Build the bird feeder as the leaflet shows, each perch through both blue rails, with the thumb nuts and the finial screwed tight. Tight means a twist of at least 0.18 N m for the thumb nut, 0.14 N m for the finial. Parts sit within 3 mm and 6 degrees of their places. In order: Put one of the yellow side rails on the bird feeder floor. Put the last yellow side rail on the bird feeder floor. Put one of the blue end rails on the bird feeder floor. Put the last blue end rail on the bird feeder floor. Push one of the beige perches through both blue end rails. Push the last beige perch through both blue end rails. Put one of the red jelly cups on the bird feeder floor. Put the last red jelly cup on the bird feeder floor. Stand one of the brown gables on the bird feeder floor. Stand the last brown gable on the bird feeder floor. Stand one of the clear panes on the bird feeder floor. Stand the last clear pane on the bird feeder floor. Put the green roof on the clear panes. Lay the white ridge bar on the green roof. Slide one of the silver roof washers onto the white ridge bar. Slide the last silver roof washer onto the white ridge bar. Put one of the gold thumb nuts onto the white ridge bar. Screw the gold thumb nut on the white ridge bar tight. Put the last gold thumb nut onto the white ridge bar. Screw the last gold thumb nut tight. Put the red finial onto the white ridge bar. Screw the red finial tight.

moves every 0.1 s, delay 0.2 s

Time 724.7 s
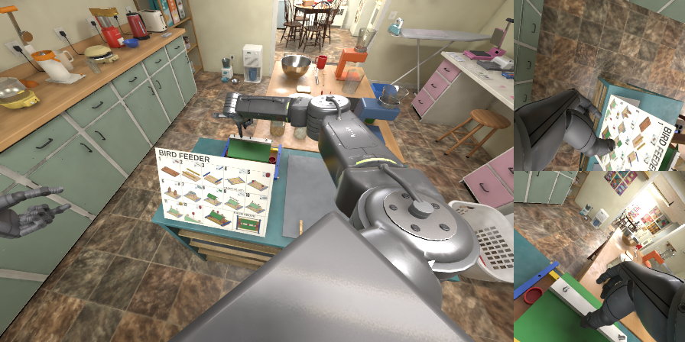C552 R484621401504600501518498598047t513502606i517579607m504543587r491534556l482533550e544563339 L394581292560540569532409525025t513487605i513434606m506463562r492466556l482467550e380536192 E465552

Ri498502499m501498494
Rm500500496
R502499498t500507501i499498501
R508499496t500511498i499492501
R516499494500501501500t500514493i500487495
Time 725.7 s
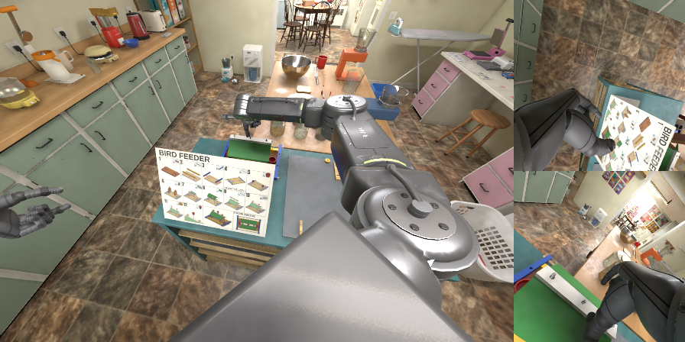C552 R494621398503600501519498598032t513510592i512572596m505537563r491534556l482533550e553562338 L394581292560540569532409525025t513487605i513434606m506463562r492466556l482467550e380536192 E465552

R545501485t500502499i501495498m500500499r500500499l500500499
R545501484500502500500t500501500i500498500r501500500l501500500
R545500483499502500500i500498499e537491484
R544500483499502501500t501505499i501495499m500500498r500500498l500500499
R545500484499502501500t500499500i500499500m500500501r499500500l499500500
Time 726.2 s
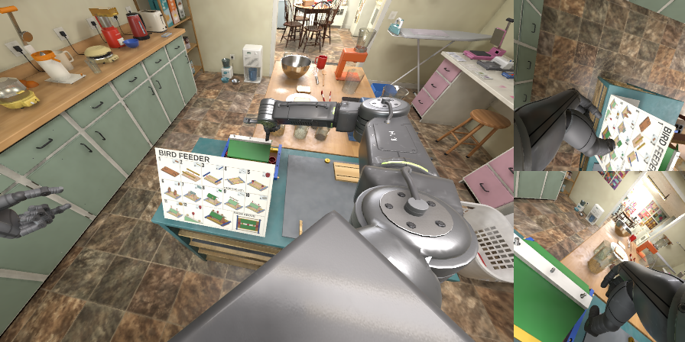C552 R514621392502600501521498598021t513517591i514563591m505537562r492534555l482533550e572561333 L394581292560540569532409525025t513487605i513434606m506463562r492466556l482467550e380536192 E465552

R544500485499502501500t500501500i500497500m500500501
R543500485499502501500t500499501i500501501r500500501l500500501
R544499485499502501500
R544499484500503500500t500499500
R545503483500509500500i500501500
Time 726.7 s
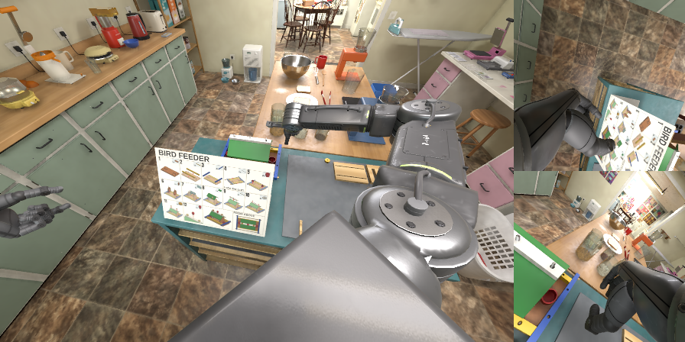C552 R533621385500600500524500597018t514518591i514560591m505537562r491534555l482533550e588557323 L394581292560540569532409525025t513487605i513434606m506463562r492466556l482467550e380536192 E465552

R544509483500515500500
R544513484499519500500
R544514485500520500500
R545515484500520500500
R545515483500520500500
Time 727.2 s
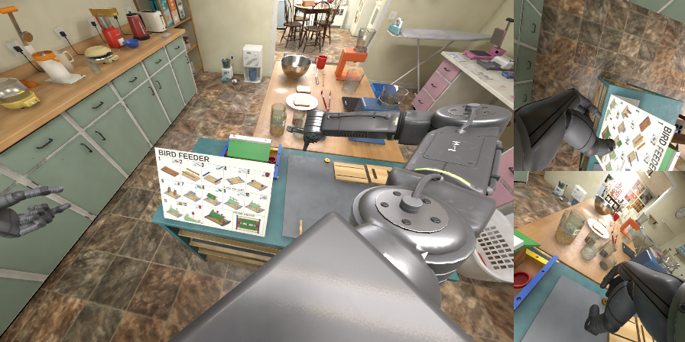C552 R553624379500600500542500591019t514517591i514561592m505537562r492534555l482533550e599553314 L394581292560540569532409525025t513487605i513434606m506463562r492466556l482467550e380536192 E465552

R544516483500520499500
R544516484500521499500
R544515484500521499500
R544515483500520500500
R544514484500520500500
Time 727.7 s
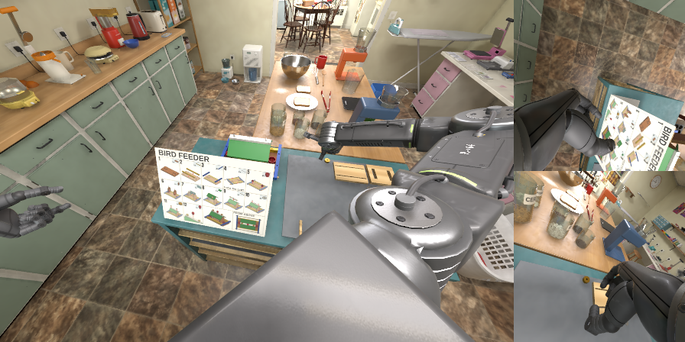C552 R573632372500600500568500574019t514517591i514561592m505537562r492534555l482533550e603551308 L394581292560540569532409525025t513487605i513434606m506463562r492466556l482467550e380536192 E465552

R544512485500520500500
R544512485500521500500
R545512485500521499500
R545513485499520499500
R545513485499520500500
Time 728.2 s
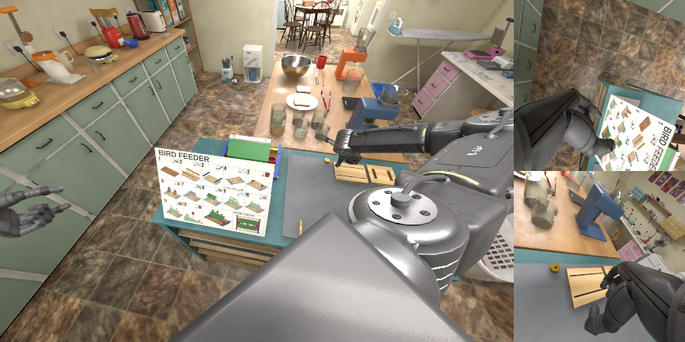C552 R592638366500600500587500549019t514517591i514561592m505537562r492534555l482533550e606549304 L394581292560540569532409525025t513487605i513434606m506463562r492466556l482467550e380536192 E465552

R544513484500520500500
R542514484500519499500e502503499
R533514487500513499500
R524514491
R519515493500502500500
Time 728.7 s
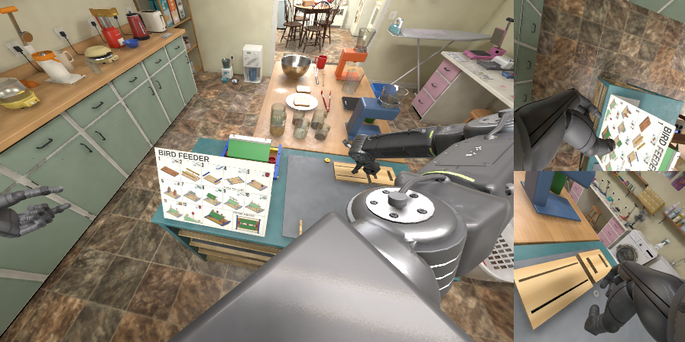C552 R612644360500600500598500521019t514517591i514561592m505537562r492534555l482533550e607548302 L394581292560540569532409525025t513487605i513434606m506463562r492466556l482467550e380536192 E465552

R517515494
R517516493
R517515494
R517515494
R516515495
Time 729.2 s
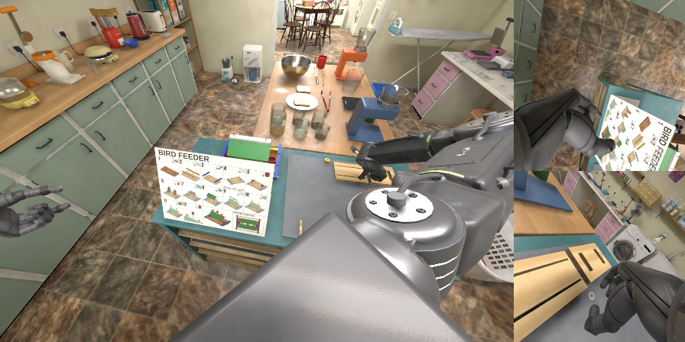C552 R620652357500600499598500518019t514517591i514561592m505537562r492534555l482533550e606550304 L394581292560540569532409525025t513487605i513434606m506463562r492466556l482467550e380536192 E465552

R515516495
R515515495
R513512496
R510508497
R506504498
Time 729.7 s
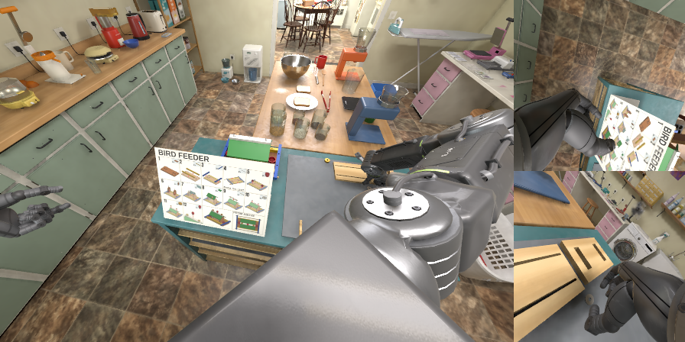C552 R627659355500600499598500518019t514517591i514561592m505537562r492534555l482533550e604553307 L394581292560540569532409525025t513487605i513434606m506463562r492466556l482467550e379536192 E465552

hold
hold
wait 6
R500501498
R500502498
R500504498
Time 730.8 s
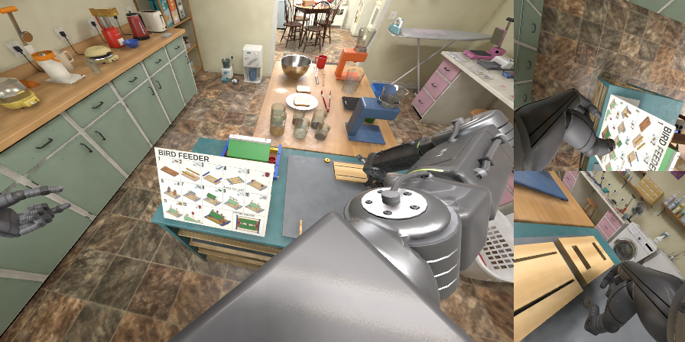C552 R630661355500600500598500518019t514517591i514561592m505537562r492534555l482533550e603555308 L394581292560540569532409525025t513487605i513434606m506463562r492466556l482467550e379536192 E465552

R500505498
R500506498
R500506498
R499507499
R498507499
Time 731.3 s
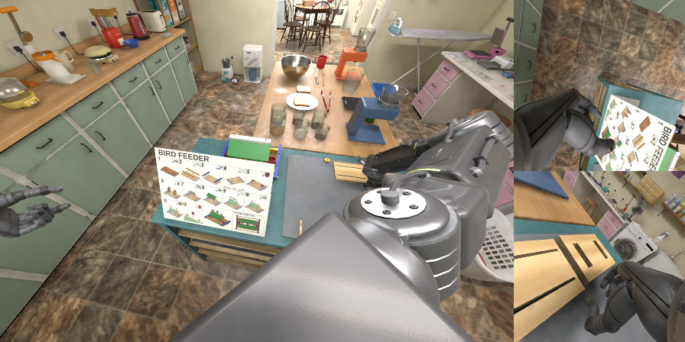C552 R630663355500600500598500517019t514517591i514561592m505537562r492534555l482533550e602556309 L394581292560540569532409525025t513487605i513434606m506463562r492466556l482467550e379536192 E465552

R499508499
R500507498
R500505498
hold
R500501499
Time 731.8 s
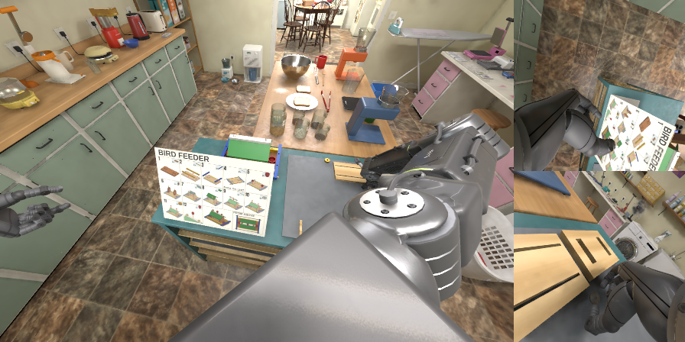C552 R629666354500600500598500517019t514517591i514561592m505537562r492534555l482533550e600558311 L394581292560540569532409525025t513487605i513434606m506463562r492466556l482467550e380536192 E465552

R500501499
R500502500
hold
R500501499
hold
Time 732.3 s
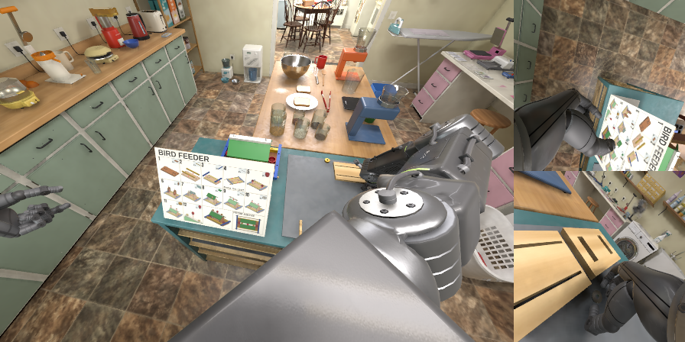C552 R629668354500600500598500518019t514517591i514561592m505537562r492534555l482533550e599560312 L394581292560540569532409525025t513487605i513434606m506463562r492466556l482467550e380536192 E465552

hold
R500500499
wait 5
Ri499500500
hold
hold
R499500499
hold
hold
hold
R500501499
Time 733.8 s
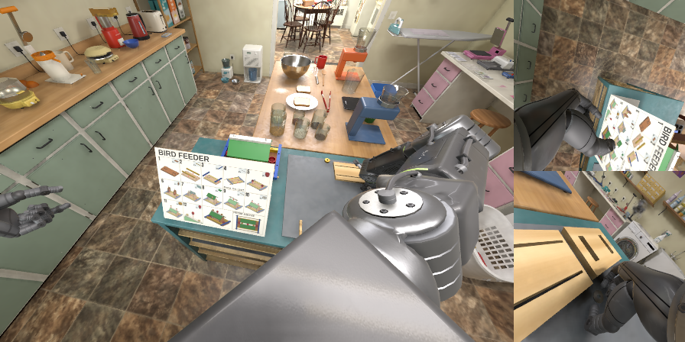C552 R629668355500600500598500517019t514517591i514561591m505537562r492534555l482533550e599560312 L394581292560540569532409525025t513487605i513434606m506463562r492466556l482467550e380536192 E465552

Ri499500501
hold
Rt500503500i500498501
Rt501505500i501495501
hold
Ri501495500
Rt500502500i500495500
Ri500495500
Rt500502500i500496501
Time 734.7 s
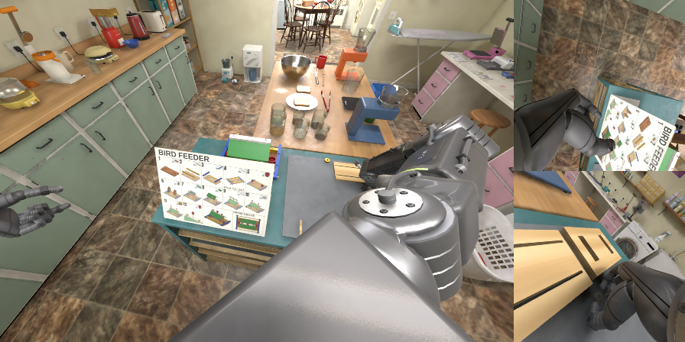C552 R629668355500600500598500517012t514522591i515557591m505537562r492534555l482533550e599560312 L394581292560540569532409525025t513487605i513434606m506463562r492466556l482467550e380536193 E465552

Rt500503500i500496501
Rt500503500i500496501
Rt500504500i500495500
Rt500501499i500499499
Rt501503498i501496498m500500498r500500498l500500498
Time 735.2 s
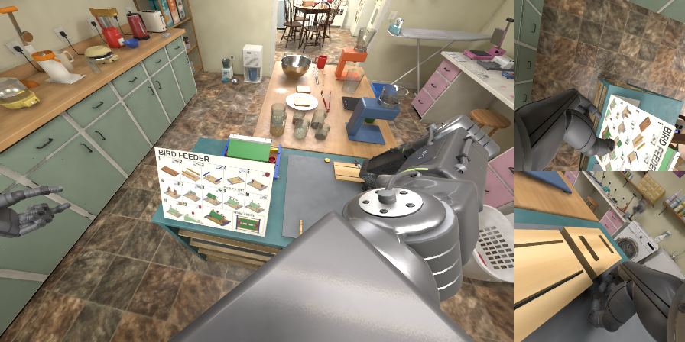C552 R629668355500600500598500517007t514524591i515551592m505537562r492534555l482533550e599560312 L394581292560540569532409525025t513487605i513434606m506463562r492466556l482467550e380536192 E465552

Rm500500497l501500498
Rt501504498r500500497
Rm500500497l501500498
Rm500500497r500500498
R500500499t500504499r500500498l500500498
R500499499m500500497r500500498l500500498
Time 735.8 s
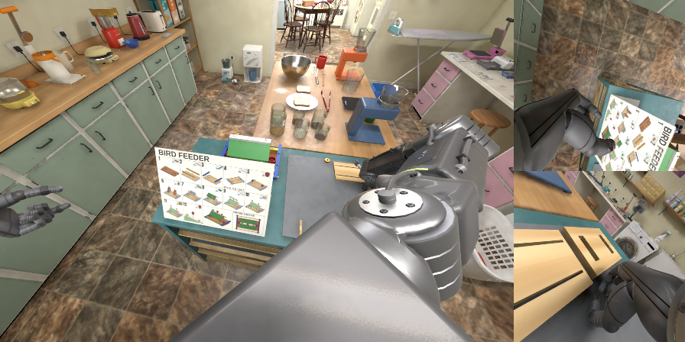C552 R629668355500600500598500517007t515525590i515551591m505537559r492534553l483533548e599560312 L394581292560540569532409525025t513487605i513434606m506463562r492466556l482467550e380536193 E465552

R500497499
R500494499
R500491498m500501498r500501498l500501499
R500490498
R501490499
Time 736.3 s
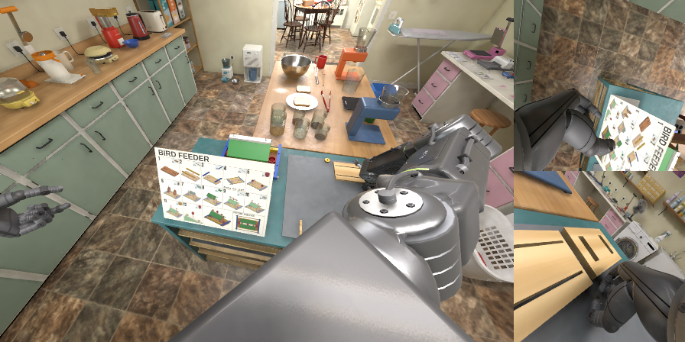C552 R629668354500600499598500518007t515524591i515551592m505537555r492533550l482533545e599560312 L394581292560540569532409525025t513487605i513434606m506463562r492466556l482467550e379536192 E465552

R500490499
R500490499
R500490499
R500491499
R500492499
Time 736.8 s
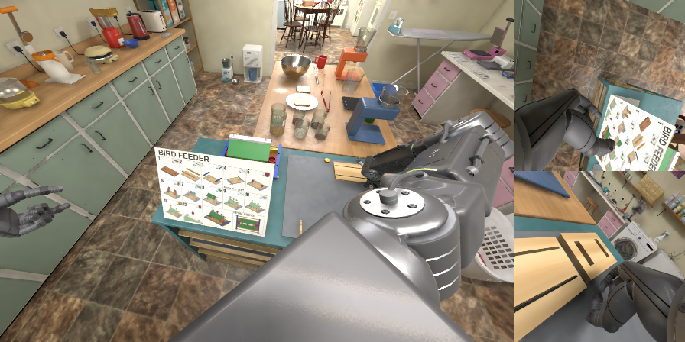C552 R629663354500600500598500518007t515524591i515551592m505538554r492534549l482534545e601556310 L394581292560540569532409525025t513487605i513434606m506463562r492466556l482467550e379536192 E465552

R499494499
R499496499
hold
hold
hold
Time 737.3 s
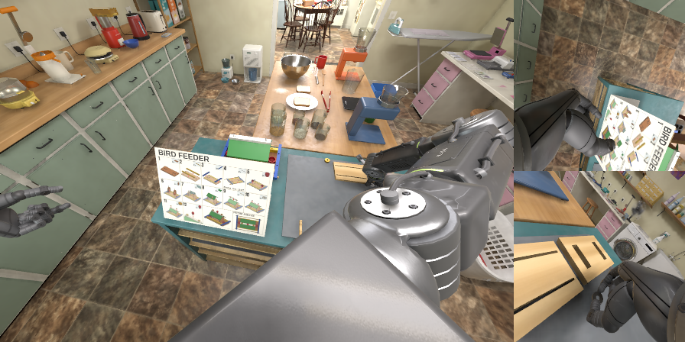C552 R629661355500600500598500518007t515524591i515551592m505538554r492534549l482534545e603555308 L394581292560540569532409525025t513487605i513434606m506463562r492466556l482467550e379536192 E465552

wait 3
R497495500
R494491502
R488486504
R484482505
R482478504
R481476504
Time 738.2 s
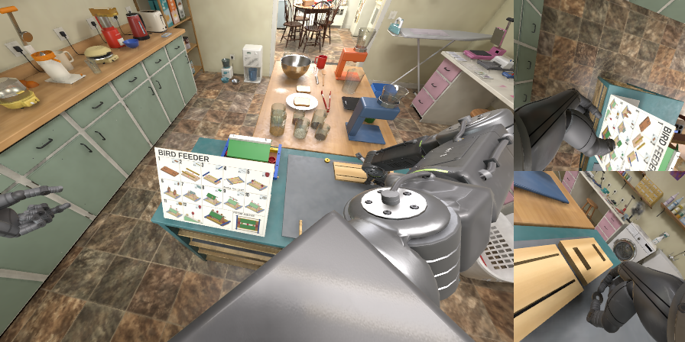C552 R627658355500600500598500517007t515524591i515551592m505538554r492534549l482534545e604553307 L394581292560540569532409525025t513487605i513434606m506463562r492466556l482467550e379536192 E465552

R481476505
R481476506
R481475506e506496492
R479475506500499500500
R471478509500493500500
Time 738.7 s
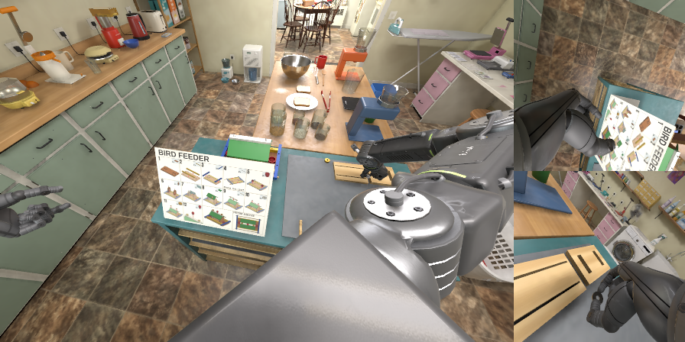C552 R619648358500600500598500517007t515524591i515551592m505538554r492534549l482534545e606549303 L394581292560540569532409525025t513487605i513434606m506463562r492466556l482467550e379536192 E465552

R461483511500487500500
R454485515500482500500
R452486516500480500500
R452486516500479500500
R452487515500479501500
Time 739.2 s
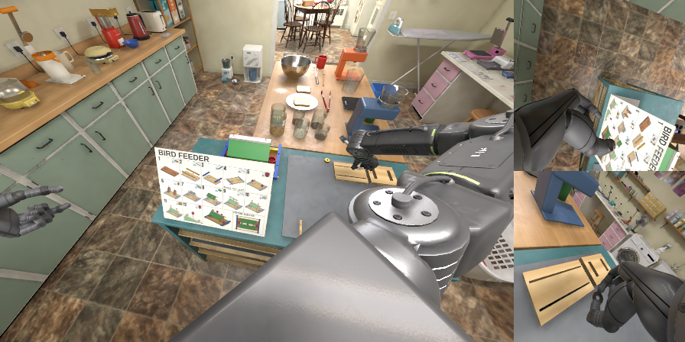C552 R605639363501600500595500530007t515524591i515551592m505538554r492534549l482534545e607548302 L394581292560540569532409525025t513487605i513434606m506463562r492466556l482467550e379536192 E465552

R452487515501480501500
R451488515501480501500
R451488516500480500500
R451489517500479500500
R452489517500480500500
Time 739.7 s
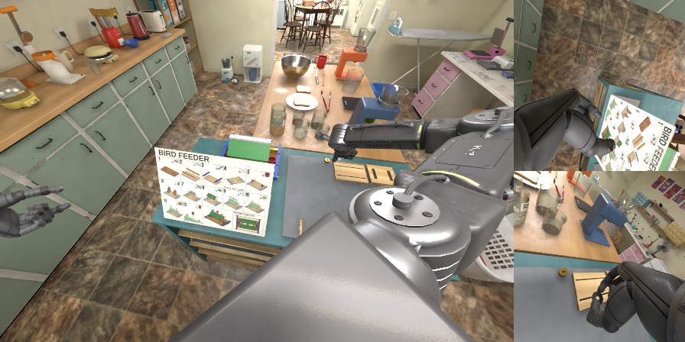C552 R583634370500600500581500558007t515524591i515551592m505538554r492534549l482534545e605550306 L394581292560540569532409525025t513487605i513434606m506463562r492466556l482467550e380536192 E465552

R452489516500480501500
R452488515500480501500
R454488514501479501500
R455487514501479500500
R455486514501480500500
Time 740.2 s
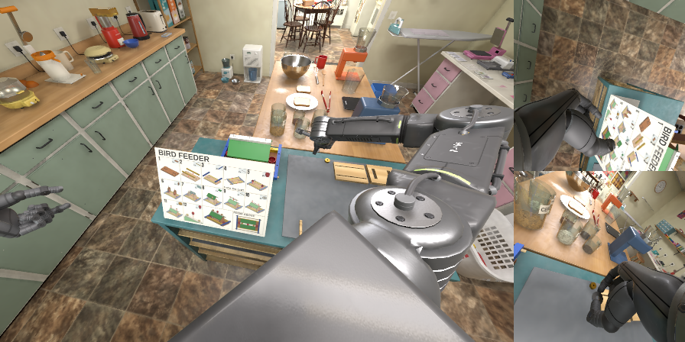C552 R562629378500600499559500580007t515524591i515551592m505538554r492534549l482534545e599553313 L394581292560540569532409525025t513487605i513434606m506463562r492466556l482467550e380536192 E465552

R454486515500480501500e482502519
R454488516500480501500
R454491515500484500500
R454496512500488500500
R454498511500491500500
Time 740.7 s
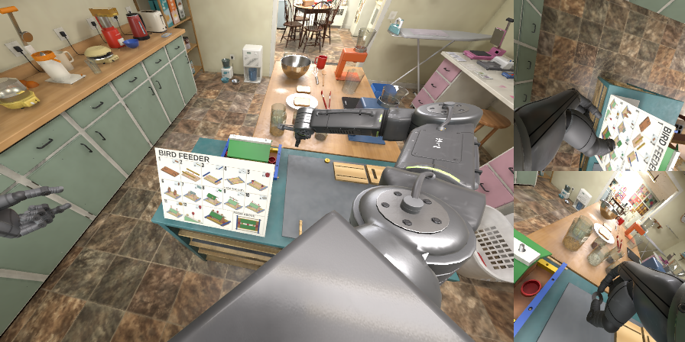C552 R541624385500600500532500595007t515524591i515551592m505538554r492534549l482534545e592556320 L394582292560540569532409525025t513487605i513434606m506463562r492466556l482467550e380536192 E465552

R454499512501492501500
R455500512501492501500
R455502512501492501500
R455502511501492500500
R455501511501492500500e463505517
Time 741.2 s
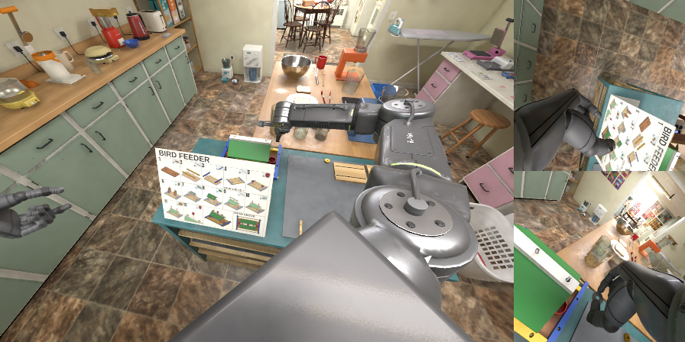C552 R521623391500600500516500599007t515524591i515551592m505538554r492534549l482534545e580559329 L394582292560540569532409525025t513487605i513434606m506463562r492466556l482467550e380536192 E465552

R455500511500492500500t499505498i501495498r500501499l500501499
R455498511500492500500
R455499510501492500500
R456500510501492501500
R455501511501492501500
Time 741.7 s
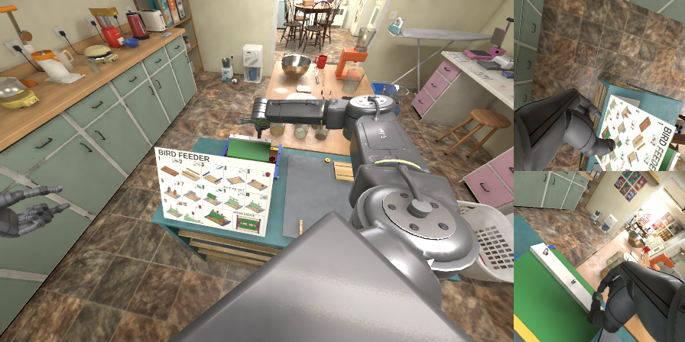C552 R500623396501600499504501600007t514525591i516551592m505538554r492535548l482535544e564561336 L394581292560540569532409525025t513487605i513434606m506463562r492466556l482467550e380536192 E465552

R456500511500492501500
R465502508
R477504505
R487505503501499500500
R490505502
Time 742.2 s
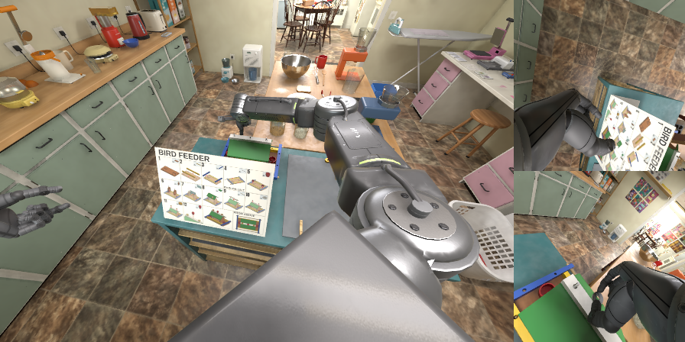C552 R481623401500600499492501600007t514525591i516551592m505538554r492535548l482535544e547563339 L394581292560540569532409525025t513487605i513434606m506463562r492466556l482467550e380536192 E465552

R490506502
R490507502
R491506502
R493504501
hold
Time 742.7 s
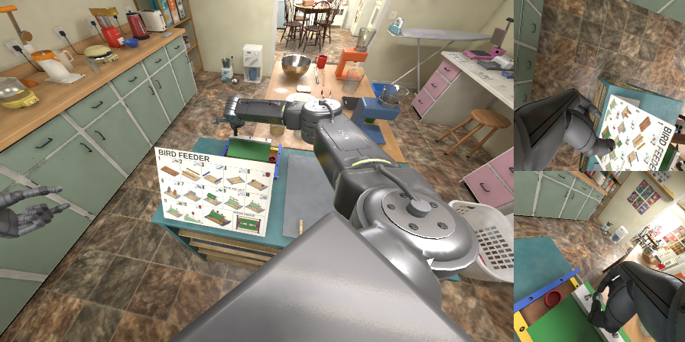C552 R475626403501600500491501600007t514525591i516551592m505538554r492535548l482535544e540565339 L394581292560540569532409525025t513487605i513434606m506463562r492466556l482467550e380536192 E465552

hold
R501499499
hold
Rt501505498i500495498
hold
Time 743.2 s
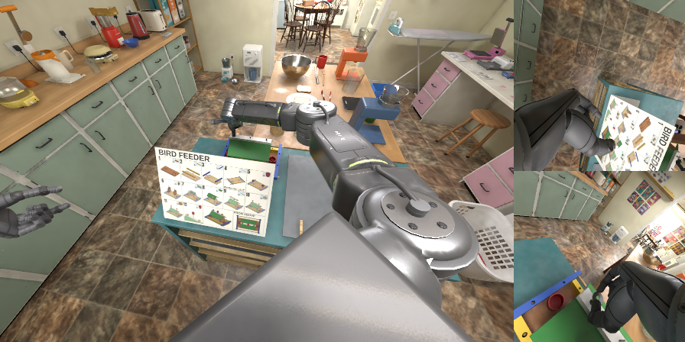C552 R473628403500600500491500600007t514525591i516551592m505538554r492535548l482535544e537566338 L394581292560540569532409525025t513487605i513434606m506463562r492466556l482467550e380536192 E465552

hold
hold
hold
hold
hold
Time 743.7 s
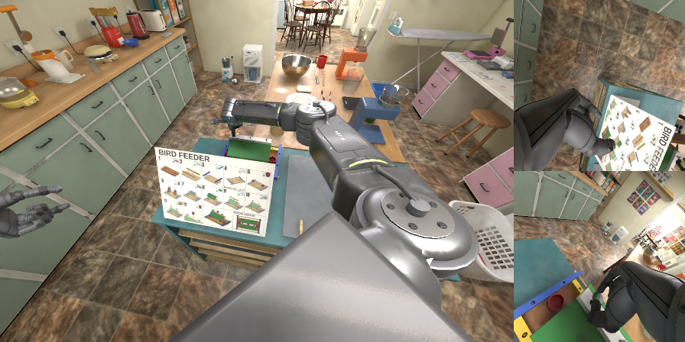C552 R473628403500600500491500600007t514525591i515551592m505538554r492535548l482535544e537566338 L394581292560540569532409525025t513487605i513434606m506463562r492466556l482467550e380536192 E465552

R502499499
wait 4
R502499499
hold
hold
R502500498
hold
hold
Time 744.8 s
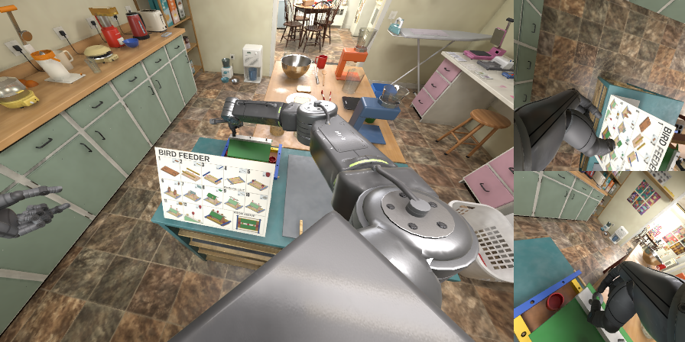C552 R474627403500600500491500600007t514525591i515551592m505538554r492535548l482535544e538566338 L394581292560540569532409525025t513487605i513434606m506463562r492466556l482467550e380536192 E465552

hold
hold
R501499498
hold
hold
hold
hold
R501499499
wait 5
R501500499
hold
hold
R500499499
hold
R500499499
hold
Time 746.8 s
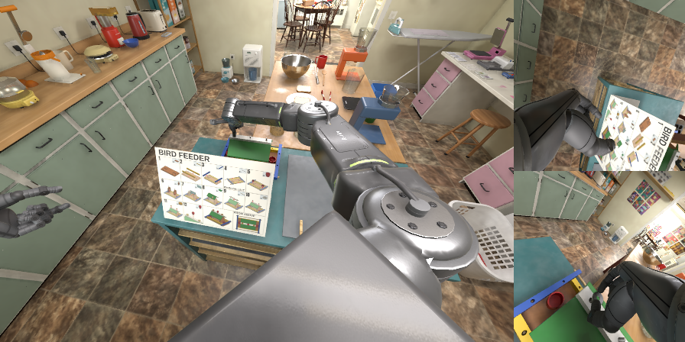C552 R474628403500600500491500600007t514525591i515551592m505538554r492535548l482535544e538566338 L394581292560540569532409525025t513487605i513434606m506463562r492466556l482467550e380536192 E465552

hold
hold
R502500499
hold
hold
R501499499
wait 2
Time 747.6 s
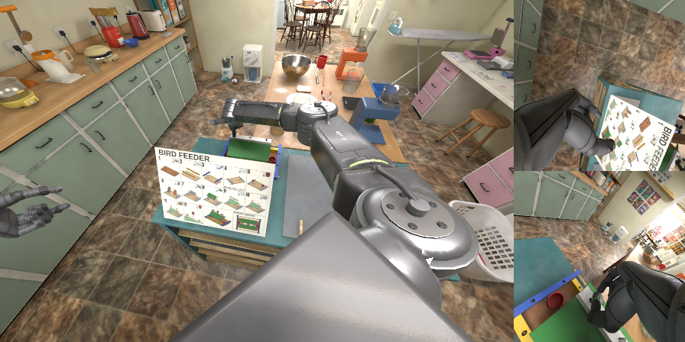C552 R474628403500600500491500600007t514525591i515551592m505538554r492535548l482535544e538566338 L394581292560540569532409525025t513487605i513434606m506463562r492466556l482467550e380536192 E465552

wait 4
R500499499
Re495497500
hold
hold
R501500499
hold
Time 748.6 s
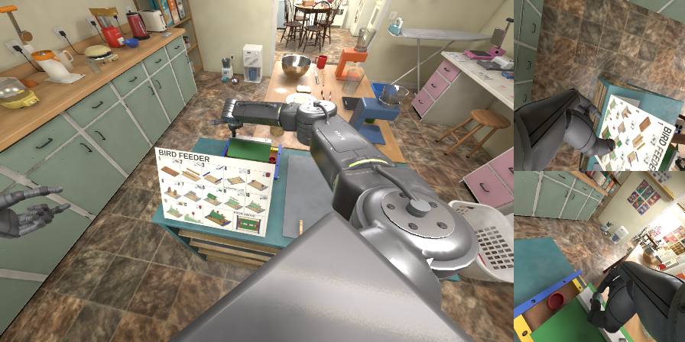C552 R473628403500600500491500600007t514525591i515551592m505538554r492535548l482535544e537566338 L394581292560540569532409525025t513487605i513434606m506463562r492466556l482467550e380536192 E465552

Rt502504498i501495497
R501499500
hold
hold
hold
hold
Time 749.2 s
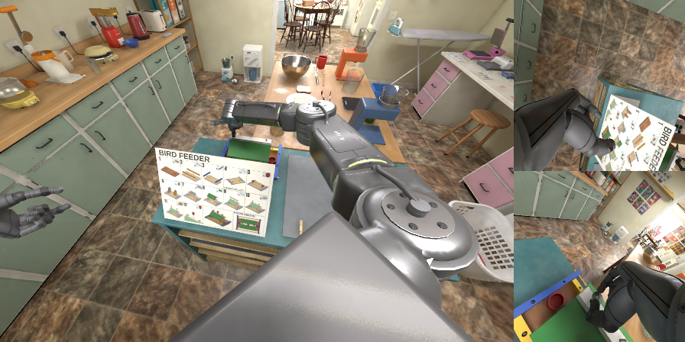C552 R473629403500600500491500600007t516524591i515551591m505538554r492535548l482535544e537566338 L394581292560540569532409525025t513487605i513434606m506463562r492466556l482467550e380536192 E465552

hold
Rt499505498
hold
hold
hold
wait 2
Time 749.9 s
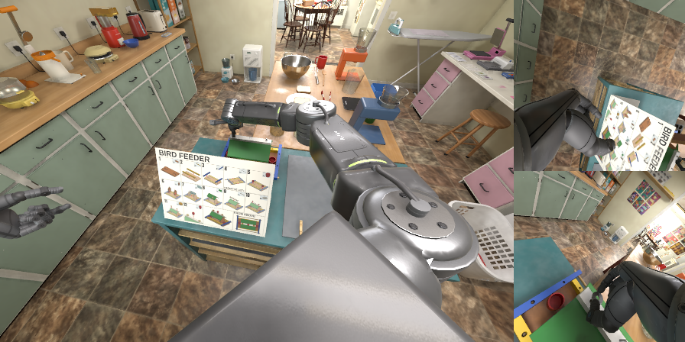C552 R473629403500600500491500600007t515524591i515551591m505538554r492535548l482535544e537566338 L394581292560540569532409525025t513487605i513434606m506463562r492466556l482467550e380536192 E465552

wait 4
R501499498
R501500498
hold
hold
R501499498
R502500498
hold
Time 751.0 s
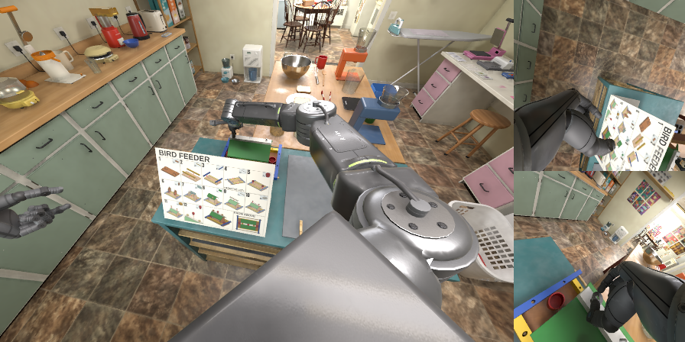C552 R473629403500600500491500600007t515524591i515551591m505538554r492535548l482535544e537566338 L394581292560540569532409525025t513487605i513434606m506463562r492466556l482467550e380536192 E465552

R502501499
hold
hold
R501500499
hold
hold
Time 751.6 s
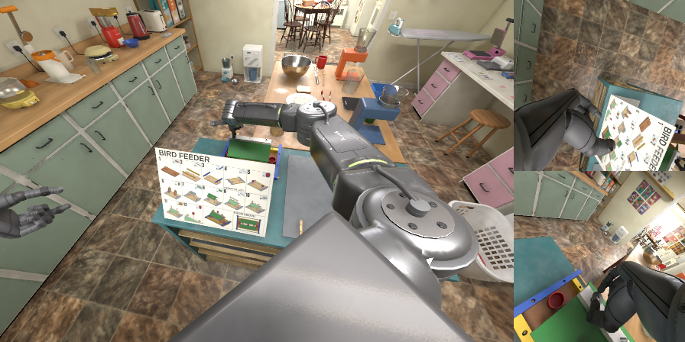C552 R474629403500600500491500600007t515524591i515551591m505538554r492535548l482535544e538566338 L394581292560540569532409525025t513487605i513434606m506463562r492466556l482467550e380536192 E465552

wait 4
Rt499505498
hold
hold
hold
R501500499
R501501499
